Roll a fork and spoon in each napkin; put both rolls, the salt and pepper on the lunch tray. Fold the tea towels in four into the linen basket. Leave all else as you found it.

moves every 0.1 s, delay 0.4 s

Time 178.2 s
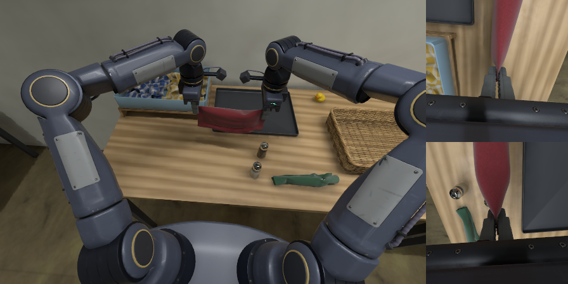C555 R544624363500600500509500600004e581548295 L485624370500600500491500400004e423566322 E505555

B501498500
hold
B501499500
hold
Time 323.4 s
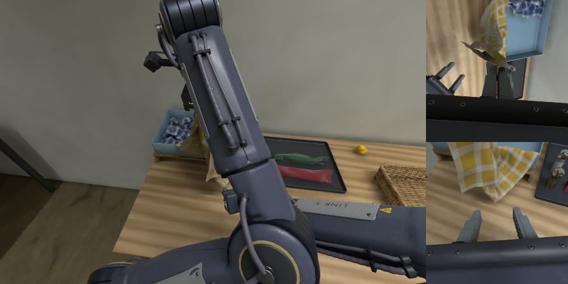C545 R516629328481570568596500526050e573534253 L496571347506593537524463590002e518563268 E508545

hold
hold
hold
hold
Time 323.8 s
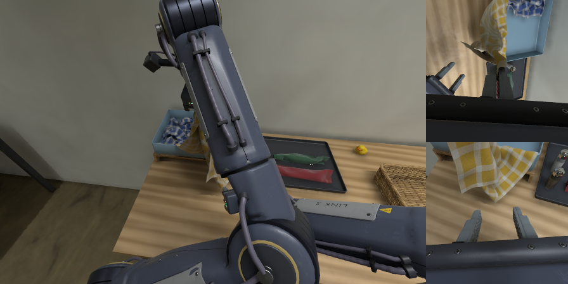C545 R516629328481570568596500526050e573534253 L496571347506593537524463590002e518562268 E508545

hold
hold
hold
hold
Le491488487
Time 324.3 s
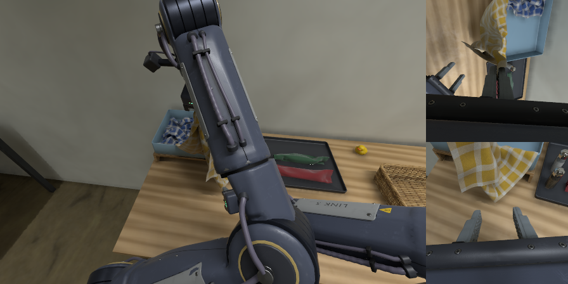C545 R516629328481570568596500526050e573534253 L496571347506593537524463590002e518562268 E508545

Le480475474
Le472470470
Le468471474
Le465473478
Le462474482
Le459475486
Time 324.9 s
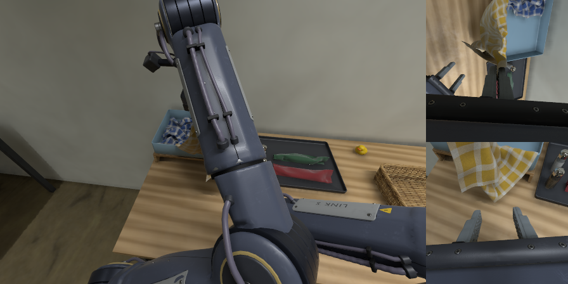C545 R516629328481570569596500526050e573534253 L496571347506593536524463590002e510554260 E508545

Le458478490
Le458481495
Le457483499
Le457485503
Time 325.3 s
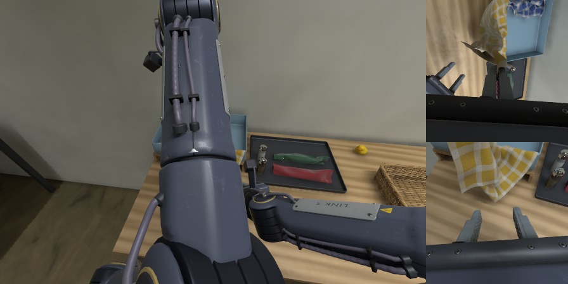C545 R516628328481570569596500527050e573534253 L496571348506593536524463590002e494542252 E508545

Le462488505
hold
hold
hold
